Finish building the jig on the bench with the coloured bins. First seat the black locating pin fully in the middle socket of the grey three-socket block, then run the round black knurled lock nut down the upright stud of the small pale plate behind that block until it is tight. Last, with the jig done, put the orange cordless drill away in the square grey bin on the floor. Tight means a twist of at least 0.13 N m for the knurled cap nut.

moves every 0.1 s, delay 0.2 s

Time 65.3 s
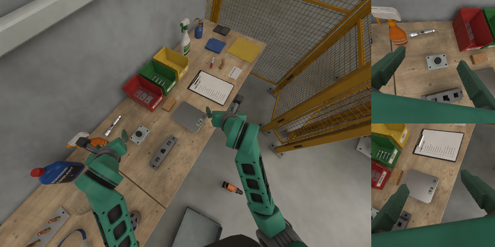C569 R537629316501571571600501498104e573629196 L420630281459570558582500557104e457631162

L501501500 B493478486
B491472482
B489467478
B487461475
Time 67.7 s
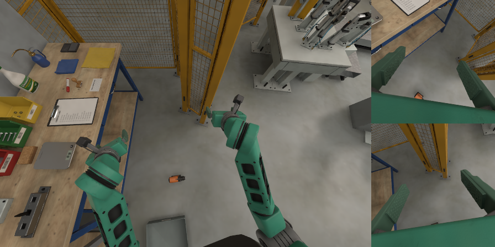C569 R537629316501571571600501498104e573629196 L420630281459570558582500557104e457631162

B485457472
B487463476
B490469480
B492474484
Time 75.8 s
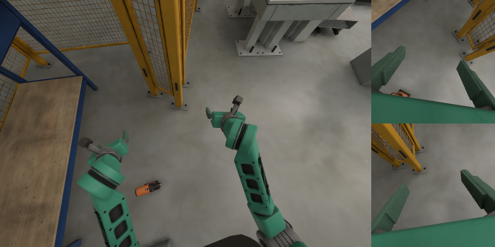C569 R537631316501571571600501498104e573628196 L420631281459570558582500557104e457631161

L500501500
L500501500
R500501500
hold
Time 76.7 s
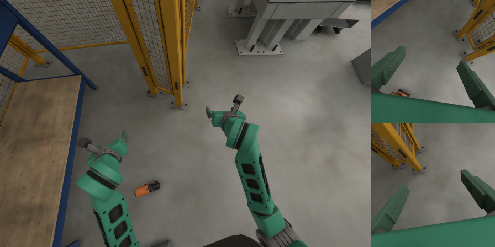C569 R537630316501571571600501498104e573629196 L420632280459571557581500559104e457632161

L502553472497485494500
L502555471497484494500
L501556471497484495500
L501555471497484496500
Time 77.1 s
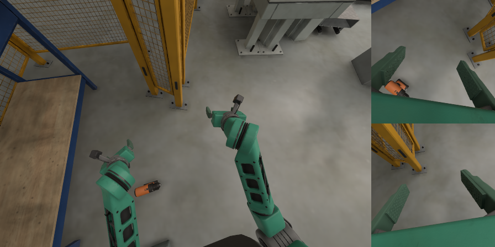C569 R537630316501571571600501498104e573629197 L421650271455576547569497572104e458632153

L501554471497483496500
L502555471497483497500
L502554472498483497500
L502555471498483497500
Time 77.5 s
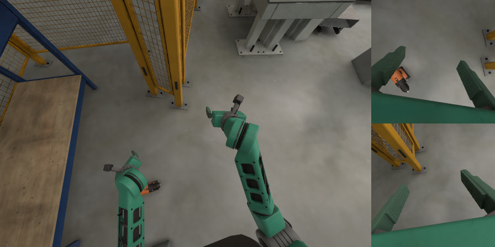C569 R537630316501571571600501498104e573629197 L421672259450580533551496586104e457631145

L502554471498483498500
L502554471498484500500
L501554471498483501500
L501553471498483501500
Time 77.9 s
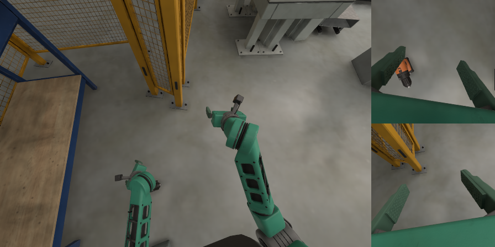C569 R537630316501571571600501498104e573629197 L422694248446582518529498596104e456631142

L502553472499483501500
L502553472499483501500
L502553471499483502500
L502552471499484503500
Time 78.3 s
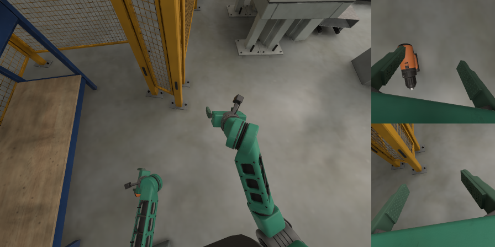C569 R537630316501571571600501498104e573629196 L422715236442582503506500600104e455632144

L502551472500484504500
L503550472500484504500
L502542476500487503500
L502533482500490502500
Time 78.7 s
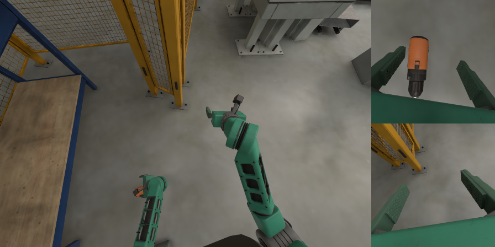C569 R537630316501571571600500498104e573629196 L423736225439578489483500598104e455635151

L501520489500494501500
L501509495500497500500
hold
hold
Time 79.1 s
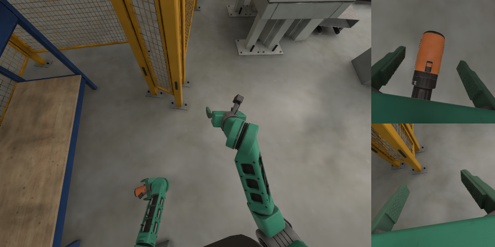C569 R537630316501571571600501498104e573629196 L424748218438576481470500596104e455637159

L500501500
L497508499
L494516497
L493520496
L493521497500501500491
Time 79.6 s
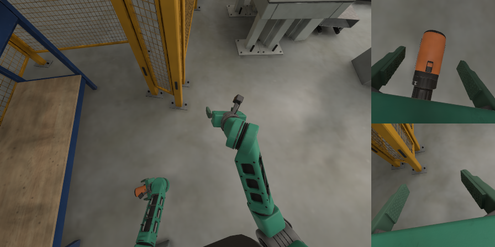C569 R537630316501571571600501498104e573629196 L423749218439577481470500595104e455637160

L494521498
L494521498500501500486
L495519499
L496516499
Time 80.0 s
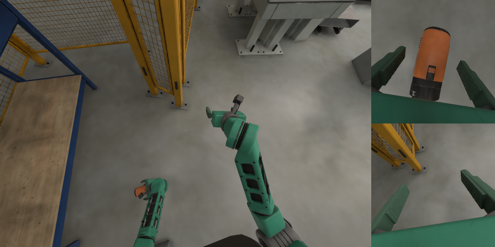C569 R537630316501571571600501498104e573629196 L421758217439577481471500596104e456638167

L498510499
hold
hold
hold
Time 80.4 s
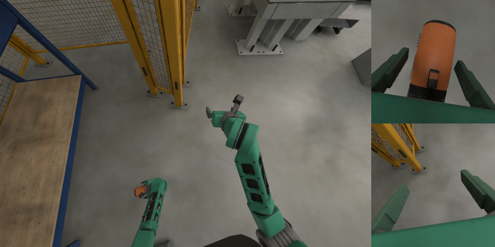C569 R537630316501571571600501498104e573629196 L419764216438576481471500596090e456638174

hold
L500500501
hold
hold
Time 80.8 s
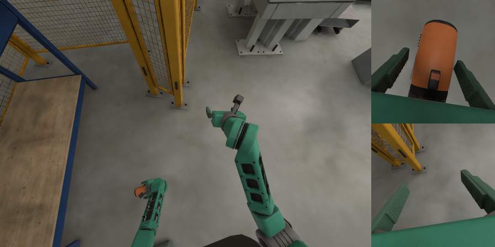C569 R537630316501571571600501498104e573629196 L419764216438577482471500596090e456638174

hold
L500500500500500500460
L500500500500500500460
L500500500500500500460
hold
L500500500500500500460
L500500500500500500460
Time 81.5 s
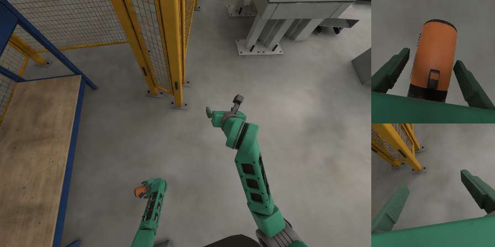C569 R537630316501571571600501498104e573629196 L419764216438577482471500596084e456638174

L500500500500500500460
L500500500500500500460
L500500500500500500490
L500500500500500500490
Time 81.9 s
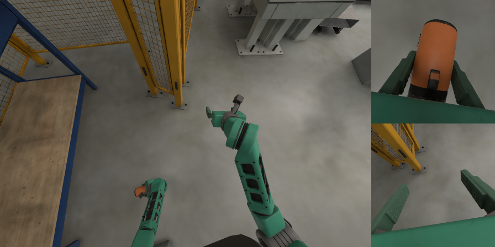C569 R537630316501571571600501498104e573629196 L419764216439577481471500596062e456638174

L500498500500500500490
L500489500
L499476500
L497461500
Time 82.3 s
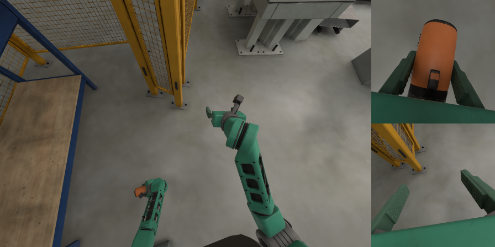C569 R537630316501571571600501498104e573629196 L419764216439577482471500596061e456638174

L494451496500499501500
L487453485500496501500
L479459474501492502500
L473466464501490502500
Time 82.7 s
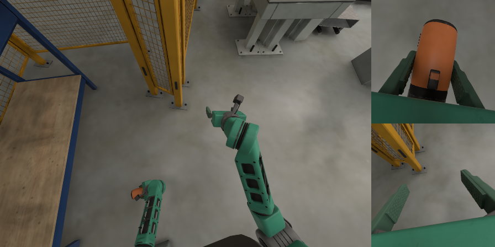C569 R537630316501571570600501498104e573629197 L418749214440577480470502595061e456637159

L470469459500490502500
L471471456500490501500
L473473454500489502500
L478474452500489501500
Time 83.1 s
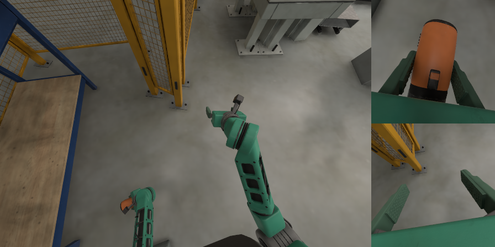C569 R537630316501571570600501498104e573629197 L408737199443577473458501591061e462633144

L482476449499489501500
L488478447499489501500
L492479445499488502500
L496481445500488501500
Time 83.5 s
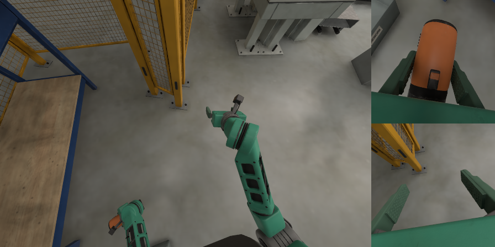C569 R537630316501571571600501498104e573629196 L400728179448578464445501583061e477627138

L498483448500489501500
L498485458500492501500
L498488470499494501500
L497492485
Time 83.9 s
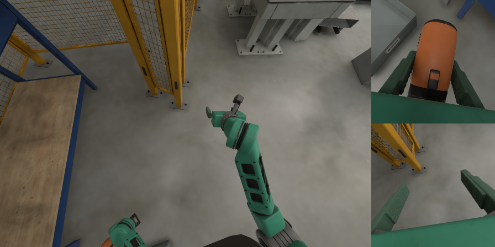C569 R537630316501571571600501498104e573629196 L399722157454577457432500573061e496622145

hold
L496496501500500501500
L497496501
hold
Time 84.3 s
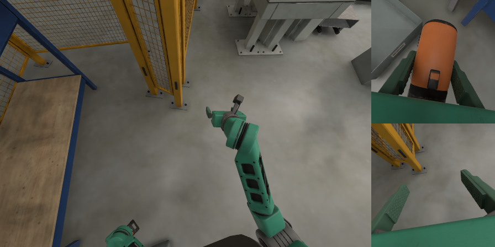C569 R537630316501571571600501498104e573629196 L399721151455577454429501571061e502621153

B497501503
B488504513
B476509527
B463512541
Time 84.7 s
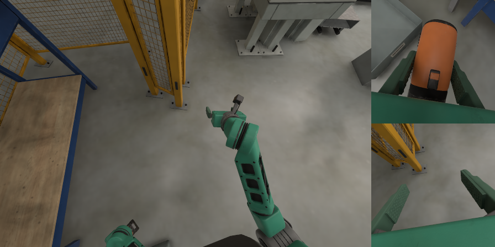C569 R537629317501571571600500498104e573629196 L399721152455577455429500571061e502621154

B453515552
B446517559
B441518565
B439518566
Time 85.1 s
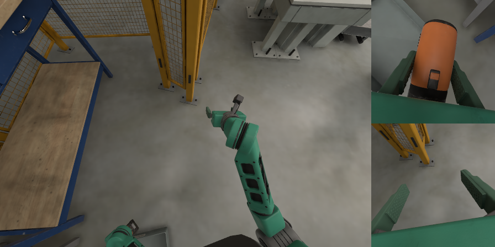C569 R537630316501571570600501498104e573629198 L398721151455577455429500571061e502621157

B443517563
B449515557
B456513549
B467510537
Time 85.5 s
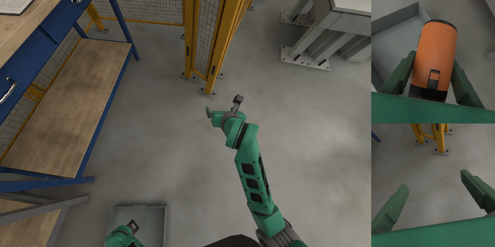C569 R537630316501571570600500498104e573629199 L399720150455577454429501571061e502621157

B479507523
B492503510
hold
hold
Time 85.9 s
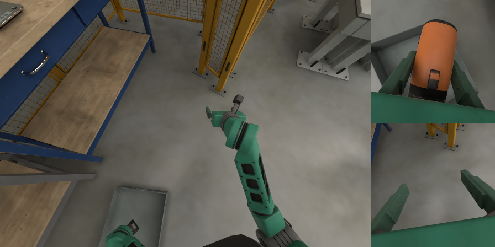C569 R537630316501571570600500498104e573629198 L399721150455577454429501571061e502620155

hold
hold
hold
hold
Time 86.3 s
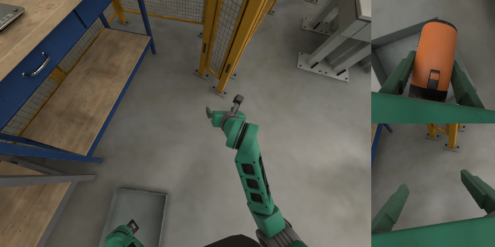C569 R537629317501571571600500498104e573629196 L399721152455577455429500571061e502621153

hold
hold
hold
hold
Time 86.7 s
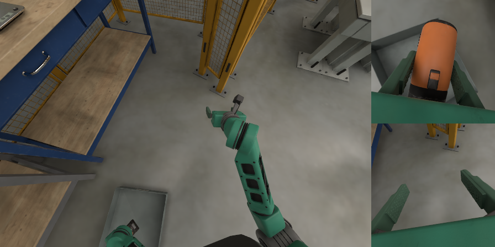C569 R537630316501571571600500498104e573629196 L399721151455577455429501571061e502621153

L499508501
L498520504
L498534505
L497540505500500501500
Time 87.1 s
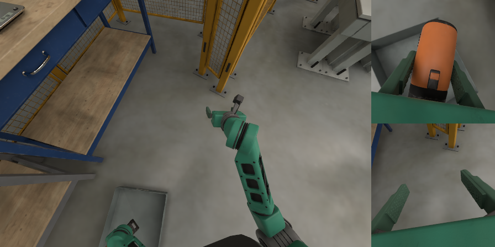C569 R537630316501571571600500498104e573629197 L399723151455577454429500571061e501621153

L499543503
L500543501
L500543500
L500542500
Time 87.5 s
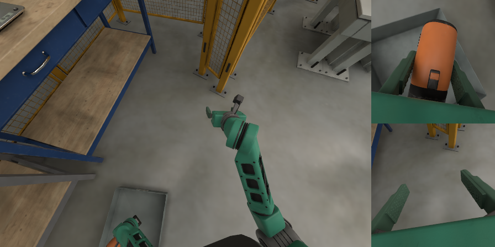C569 R537630316501571571600501498104e573629196 L398741153454576454429499571061e492627155

L500534501
L501525501
L501513500
hold
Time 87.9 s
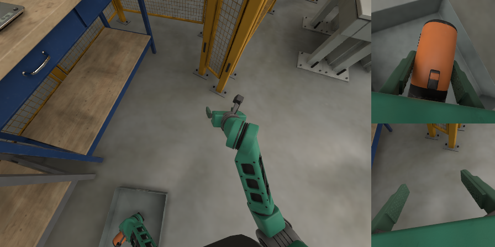C569 R537630316501571571600501498104e573629196 L398757153454576454429499571061e481633160

L500497500
hold
hold
hold
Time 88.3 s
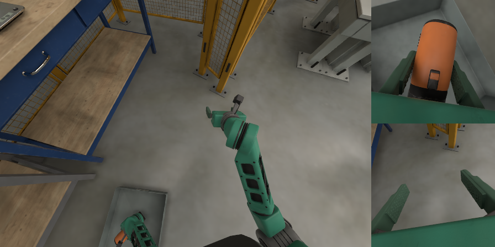C569 R537630316501571571600500498104e572629196 L398760153454576454429500571061e478634161

hold
L498497499
L497497499
hold
hold
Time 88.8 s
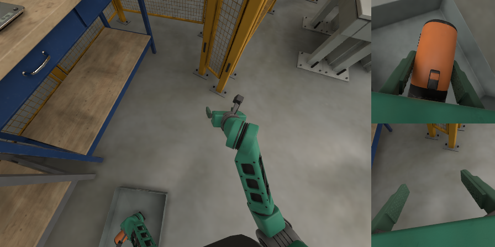C569 R537630316501571571600500498104e573629196 L398760153454576454429500571061e478634161

hold
hold
L500497500
L500499501
L501501502
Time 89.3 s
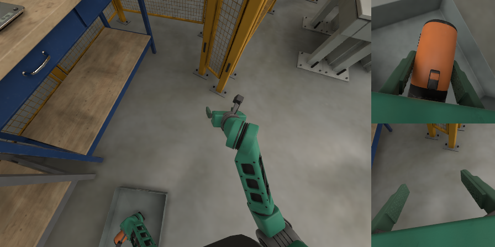C569 R537630316501571571600500498104e573629196 L397760153454576454429500571061e477635161

L500503502
L500503501
L499503500
L499503500
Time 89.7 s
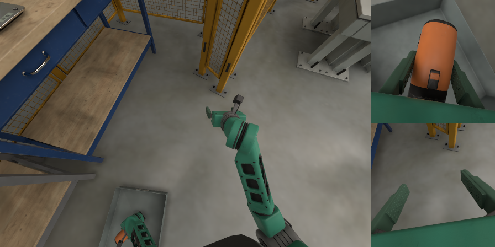C569 R537630316501571571600500498104e573629196 L398761153454576454429500571061e476635161

L500503500
L500496500
L502496500
hold
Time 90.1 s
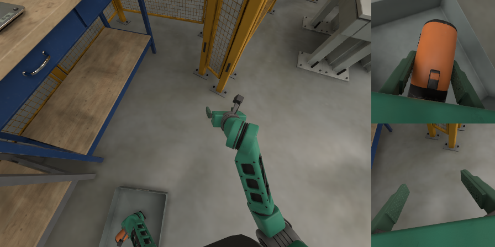C569 R537630316501571571600501498104e573629197 L398763153455577454429500571061e474636162

hold
hold
hold
L499498500
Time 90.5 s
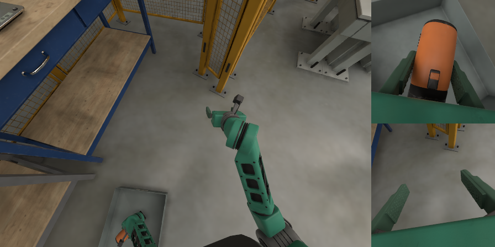C569 R537630316501571571600500498104e572629196 L398763153455577454429500571061e474635162

L500502500500500500530
L499502500
hold
hold
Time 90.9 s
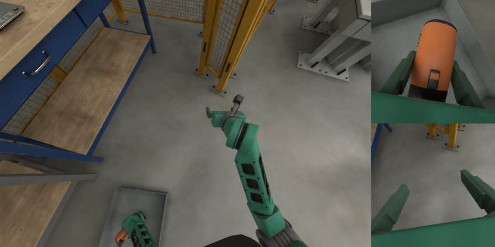C569 R537630316501571571600501498104e573629196 L398763153454576454429500571061e474635162

hold
hold
hold
hold
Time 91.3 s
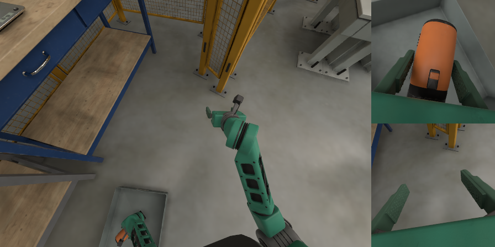C569 R537630316501571571600501498104e573629196 L397764153454576454429500571073e474636162

hold
hold
L501499501500500500504
L505492504
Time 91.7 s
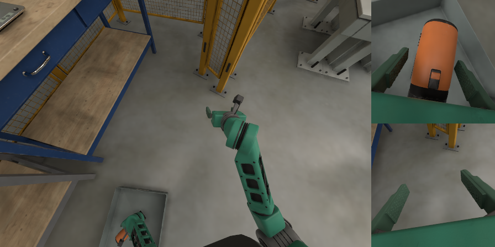C569 R537630316501571571600501498104e573629196 L398764153454576454429500571092e474636162

L509484509500500499512
L514474514
L517465516
L515457514
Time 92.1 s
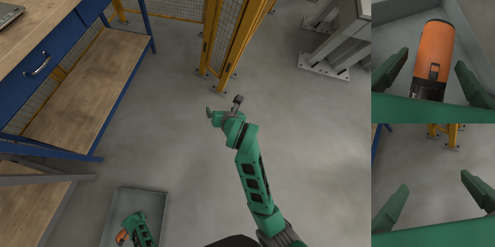C569 R537630316501571571600501498104e573629196 L400759155455577454429500571095e477635159

L511453511
L507453508
L505456506
L504464505
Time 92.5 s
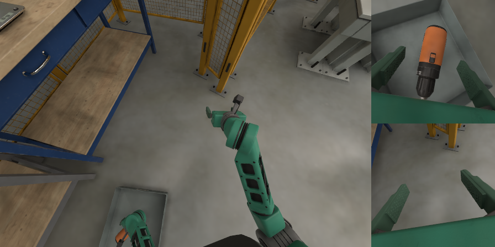C569 R537630316501571571600501498104e573629197 L406742161455577455429500571104e484629145

L503474503
L501486501
L500495500
hold
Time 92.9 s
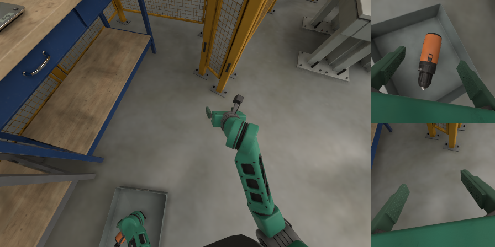C569 R537630316501571571600501498104e573629196 L408729162455577455429500571104e487623136

hold
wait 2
L502500500
hold
hold
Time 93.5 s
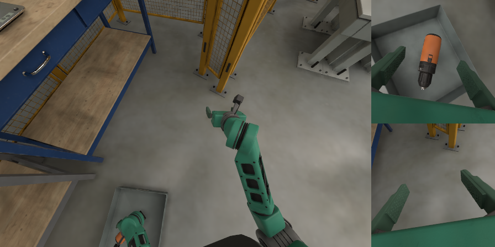C569 R537630316501571571600501498104e573629196 L408729163455577454429500571104e487623136

hold
hold
hold
hold
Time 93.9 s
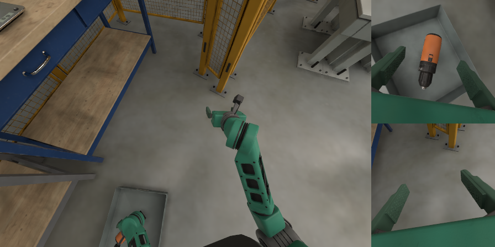C569 R537630316501571571600501498104e573629196 L408729163455577454429500571104e487623135

hold
hold
hold
hold
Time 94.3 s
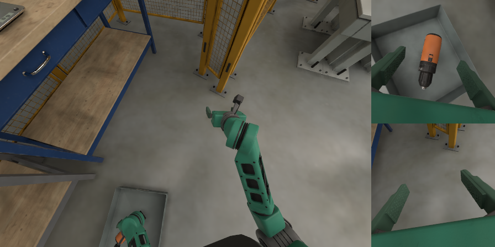C569 R537630316501571571600501498104e573629196 L408729163455577454429500571104e487623135

done
